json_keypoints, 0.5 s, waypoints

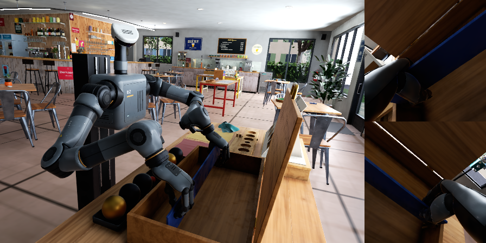R 512 -486 107, -1 0 -100, 100 -10 -1, 0, tips 16 38 123, 24 54 125, 6 55 124, -13 54 121. L 560 -60 66, 0 1 -100, -99 11 0, 12, tips 17 -32 124, 25 -61 125, 6 -61 125, -14 -61 121. Base. Camera 659 -1013 495, -26 93 -26, 96 29 6
{"right": {"points": [513.3, -486.0, 226.8, 502.0, -484.6, 106.9, 521.9, -486.5, 106.7], "thumb": [16.4, 37.7, 123.1], "index": [24.1, 53.9, 124.7], "middle": [5.6, 54.5, 124.3], "ring": [-13.2, 54.5, 121.0]}, "left": {"points": [560.8, -61.4, 186.0, 544.6, -58.2, 66.0, 576.3, -61.6, 65.9], "thumb": [16.9, -32.3, 123.6], "index": [24.7, -60.7, 124.6], "middle": [5.6, -60.9, 124.7], "ring": [-13.8, -61.2, 121.1]}, "base": [0.0, 0.0, 0.000]}

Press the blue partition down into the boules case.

{"right": {"points": [515.8, -485.8, 233.6, 505.1, -485.1, 113.7, 525.3, -487.1, 113.6], "thumb": [21.9, 72.0, 104.6], "index": [22.1, 32.5, 113.9], "middle": [5.6, 45.1, 118.9], "ring": [-13.3, 48.9, 118.5]}, "left": {"points": [559.3, -59.5, 163.6, 536.8, -57.1, 43.6, 581.1, -61.7, 43.5], "thumb": [16.9, -24.7, 123.6], "index": [25.8, -69.3, 124.6], "middle": [5.6, -69.5, 124.7], "ring": [-14.9, -69.8, 121.1]}, "base": [0.1, 0.0, 0.000]}
